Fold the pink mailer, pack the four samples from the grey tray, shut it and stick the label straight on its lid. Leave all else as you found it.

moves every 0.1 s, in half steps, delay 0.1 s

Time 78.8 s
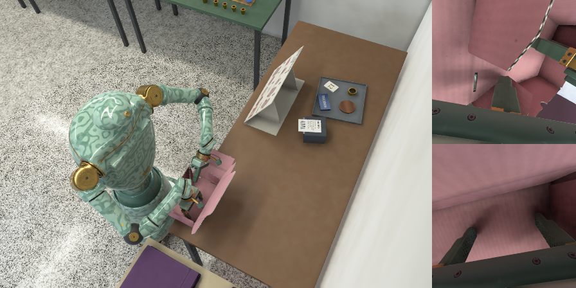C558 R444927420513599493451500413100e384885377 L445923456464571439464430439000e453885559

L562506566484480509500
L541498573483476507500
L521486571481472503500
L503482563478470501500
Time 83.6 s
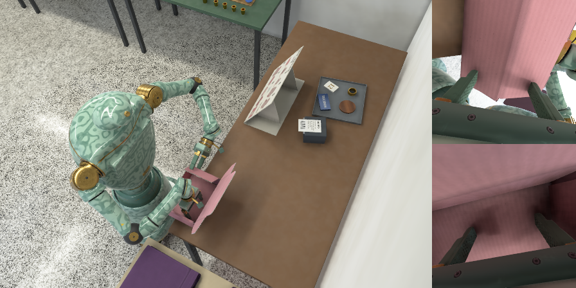C558 R444927420513599493451500413100e384885377 L444909463456546423478411460083e444881574

L495514491532504484495
L498516492534506488500
L498516492535508490494
L499516494537508489500
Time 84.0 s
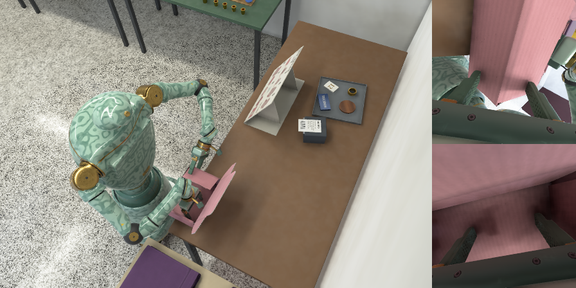C558 R444927420513599493451500413100e384885377 L444912462460567438468426441073e452878568

L499516494537508489491
L501518497536508491492
R497520499 L499516498535508492490
L501516502535506492491
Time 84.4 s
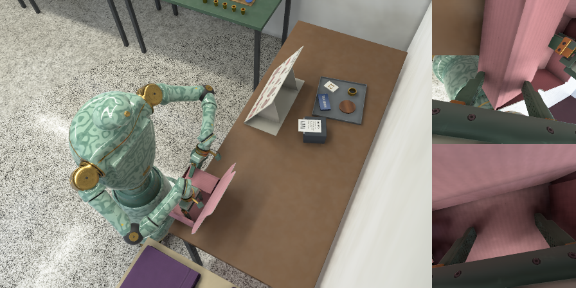C558 R444927420513599493451500413100e384885377 L444914462463584460459447426063e460876556

L501512502537506493490
L502512503537506493490
L506512506537504493482
L506512506537504493500
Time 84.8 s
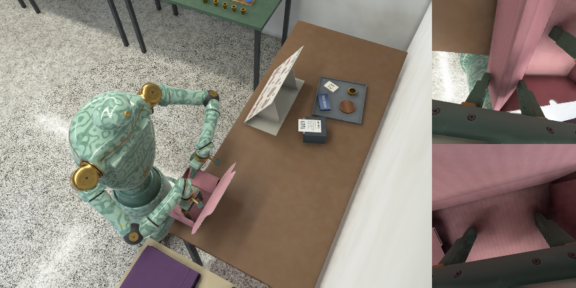C558 R444927420513599493451500413100e384885377 L444917463467593485454471416046e467872544

L507510508535504492500
L505506504522502495490
L502502503508500498489
hold
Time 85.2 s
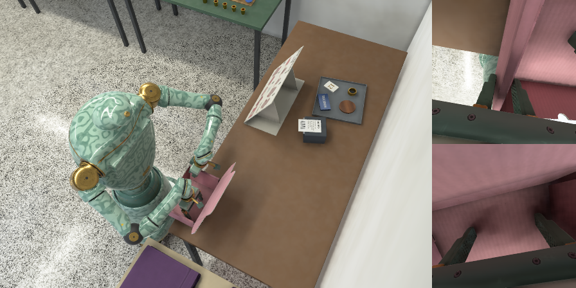C558 R444927420513599493451500413100e384885377 L445918464472596505452491413026e471867532

hold
L499502498508500502507
L495502498521500504500
L496510500523502504500
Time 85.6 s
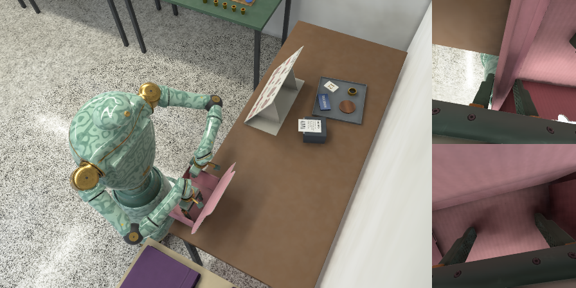C558 R444927420513599493451500413100e384885377 L445918464471595509452493413034e471866531

L498522501514502501500
L503524505504500500477e494518497
L506516510
L508510510
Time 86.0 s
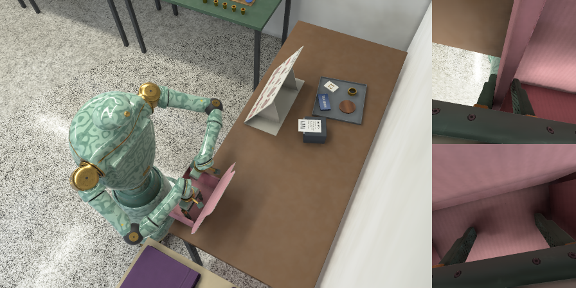C558 R444927420513599493451500413100e384885377 L444921465469594516451499413023e471867527

L508516510
L507522508
L505534509
L504538507
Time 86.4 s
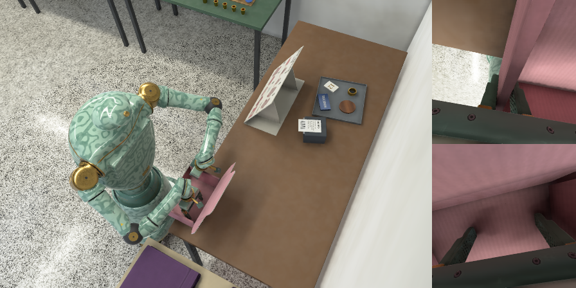C558 R444927420513599493451500413100e384885377 L445921466469594515451498413019e471867528

L504540507
hold
hold
L505540509
L504544507
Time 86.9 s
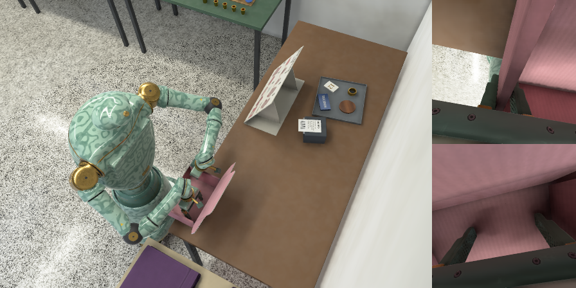C558 R444927420513599492451500413100e384885377 L445921465469594515451498413020e471867528

R503502498500500500500 L503502498500500500500
L503500498
L502500499500500500491
hold
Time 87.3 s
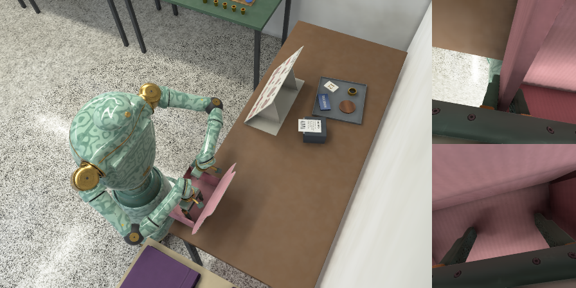C558 R445927420513599492451500413100e384885376 L446921465468594515451497413016e471867528

R498504501
L500502500502500499497
R498508501501498502500
R498512501502496503500 L500502500500500500496
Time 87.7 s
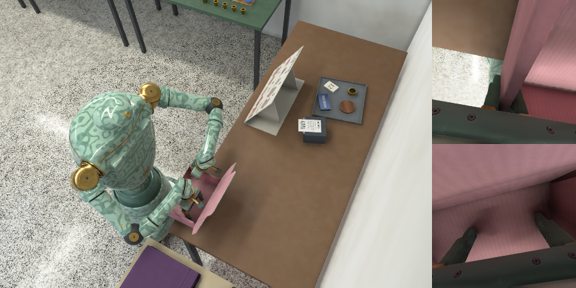C558 R445927420514599492451500413100e384885377 L445921465468594515451498413013e471867528

R498516501 L500506500502498499508
R498520501 L501514502505496497500
R498522501 L502518503
L504520503503498498490
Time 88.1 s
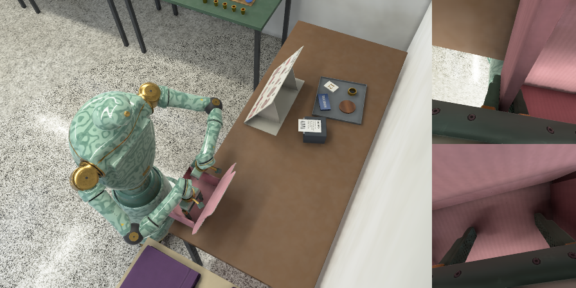C558 R445927420513599493452500412100e384885377 L445922465469594517452500412014e471867527

L504518503
hold
hold
hold
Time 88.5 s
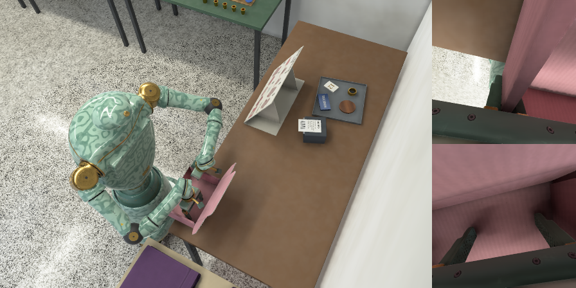C558 R445927420513599493452500412100e384885377 L446923466470594517452501412009e471867527

hold
L502514499499500498507
hold
L502514499
L500518500
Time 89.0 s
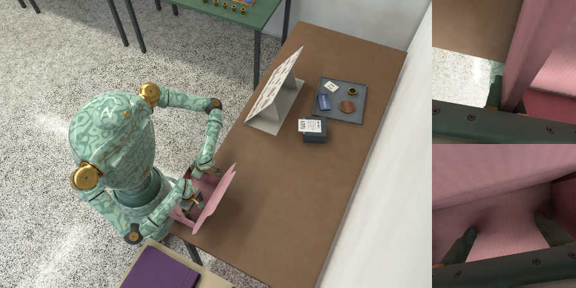C558 R445927420513599493452500412100e384885377 L446923466470594517452501412010e471867527

L500524500
L500526500
L499528503
L497528502
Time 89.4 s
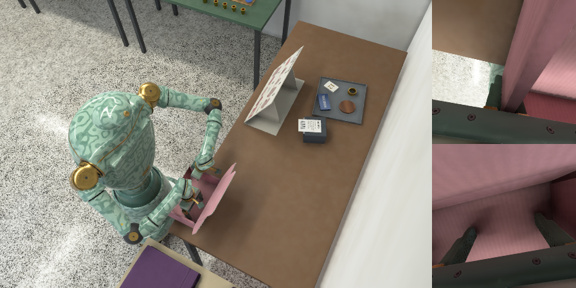C558 R445927420513599493452500412100e384885377 L446924466472595516452501412010e471868528

L497528504
hold
L495526503505498509500
hold
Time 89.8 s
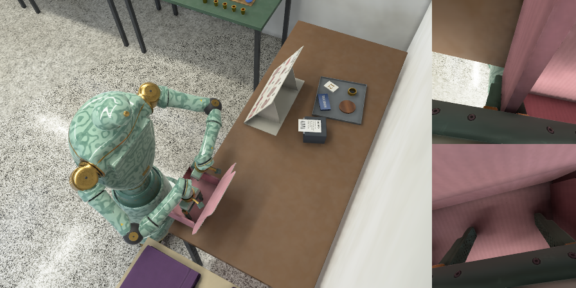C558 R445927420513599493452500412100e384885377 L446925465474595515452501412010e471868528

L495526503505498509514
L495528503
hold
L494526506507500512488
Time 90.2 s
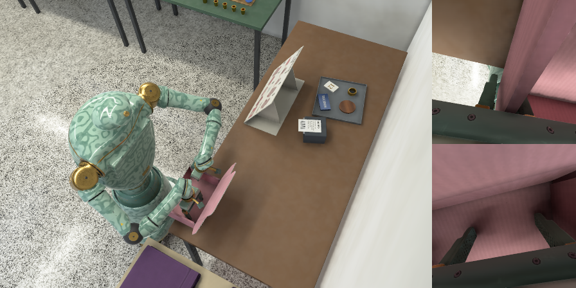C558 R445927420513599493452500412100e384885377 L446926465475596514453500412024e471869528

hold
hold
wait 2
R501478502502498503470 L494512506
R501434502 L494498506
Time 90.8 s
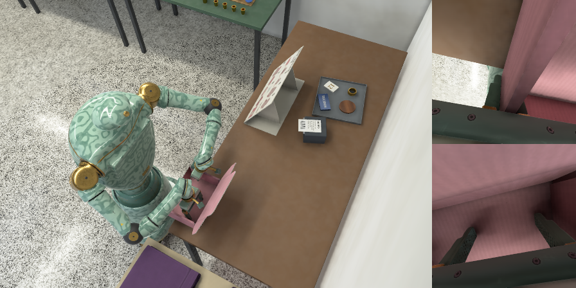C558 R445927420513599493452500412100e384885377 L446926465475596514452500412012e470869528

R503398498 L494494506
R496392493 L496492505505498509488
R491396480e516420466
R481406462e496428459 L498496501502500503500
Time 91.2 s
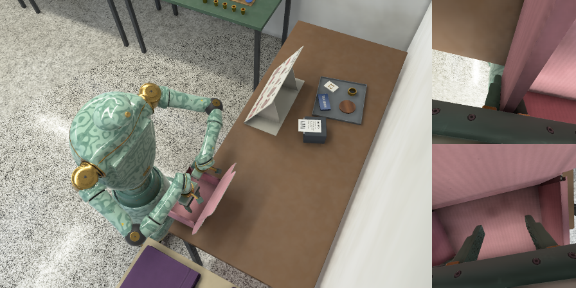C558 R445910419512599494452500412070e390872372 L446924466471594516453501412009e471867528

R464434440499500498500e465450446 L497492499
R449462421498500497460e436474437 L503488501
R443480410496500497460e420490439 L528482510
R441486407496500497460e410496445 L555480517
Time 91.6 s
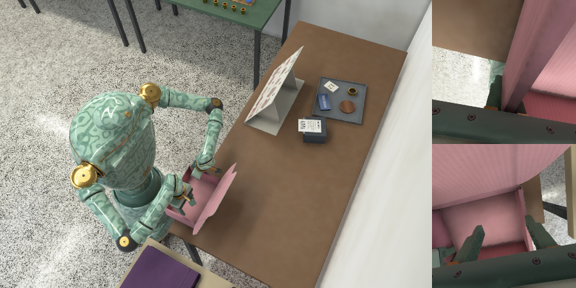C558 R437895405514599493453501412044e379861358 L447922466470594517453501412009e472865528

R441488407496502497470e404500450 L570486523500500500500
R442490408496502497500 L572494522
R441490407496500497500 L573502521499502498500e498502517
R440490408497500495500 L569510521499502498500
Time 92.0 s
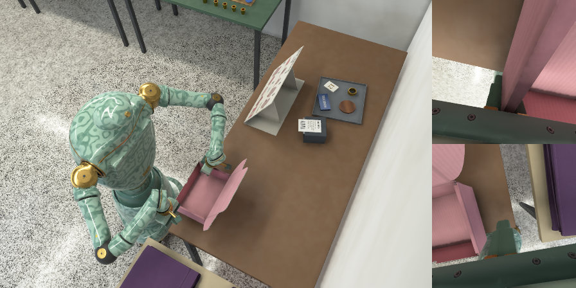C558 R426892388517598491452500412000e364861350 L459920470469594518453501412009e473863532

R440490408497502495500 L555518520
R444488412496502497500 L535522513
R456490428496500497500e419490494 L517518506
R466494448495500496500 L505510502499502498521
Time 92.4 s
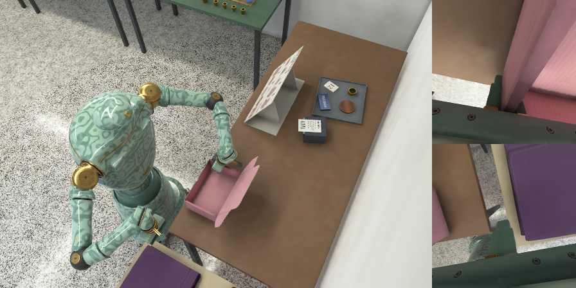C558 R414890369520597489452500412000e341859346 L471923474470594518452501412009e472864534

R482498471
hold
hold
L498496501
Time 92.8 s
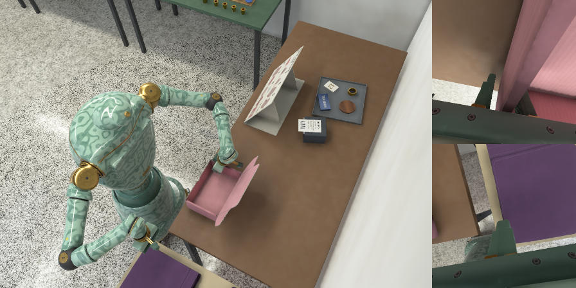C558 R410889362522597487452500412000e333858346 L472924474471594518451501413030e472865534

R498500501 L498470501
L498438501
L501414502
L502406503
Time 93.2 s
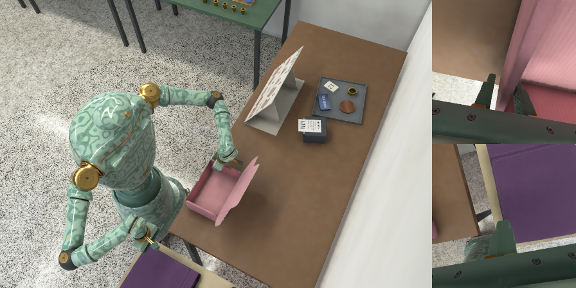C558 R410889362522597487452499412000e333858346 L472915474471594517451501413030e474858535

L508402514
L516406528501498502500e506440524
L525416545499494498500e498450542
L535428559499492494500
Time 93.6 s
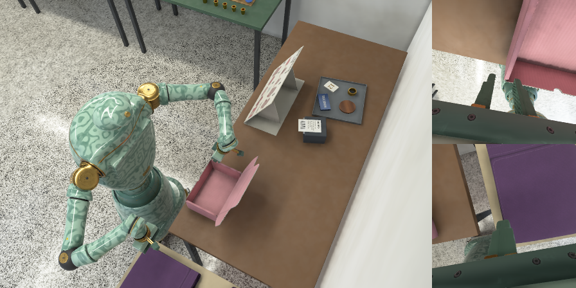C558 R410889362522597487452500412000e333858346 L474897477471594517451501413030e475847538

L540436567497490490500
L541440571496486489540
L544440572497486486540
L544442572497486486540
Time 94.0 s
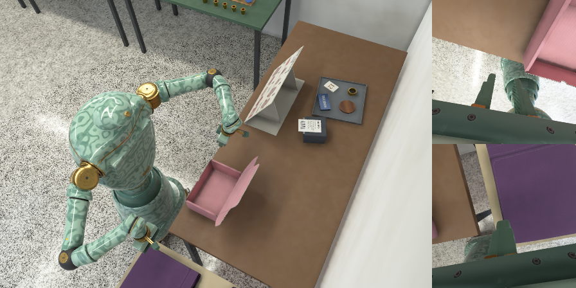C558 R410889362522597487452500412000e333858346 L482883490476596512459501409035e472838552

L541442571498486488540
L541442571498486488535
L543440570497486486500
L543440570495486487500e471470543
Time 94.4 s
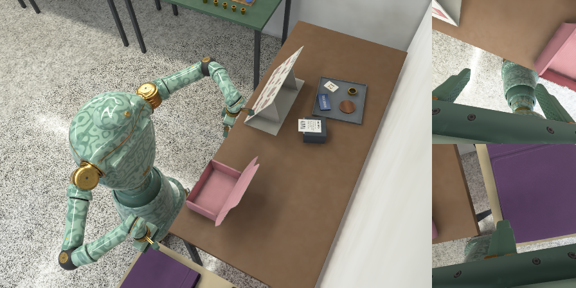C558 R410889362522597487452500412000e333858346 L491871505485599508468502405110e467832564

L541442571495486487500e471470539
Re497498499 L541444569497486486500e471472534
L534454557497486486500e476482527
L525466541498488488500
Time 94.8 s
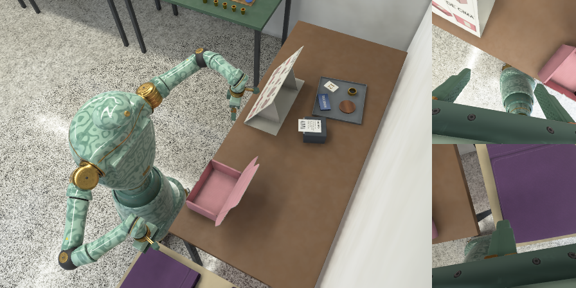C558 R409889362522597487452499412000e332857346 L500858520494600502479501402110e461826572

L514482522
L504494507501498497500
hold
hold
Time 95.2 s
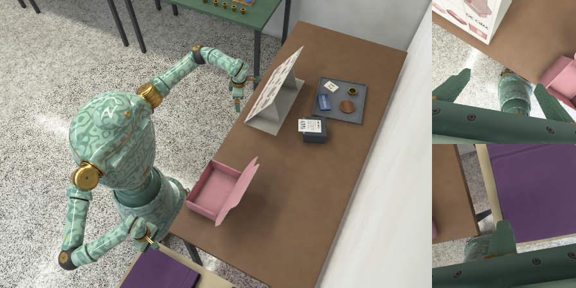C558 R409889362522597487452499412000e333857345 L503854525500600501484501401110e458825575

hold
hold
L498498501
R497498504
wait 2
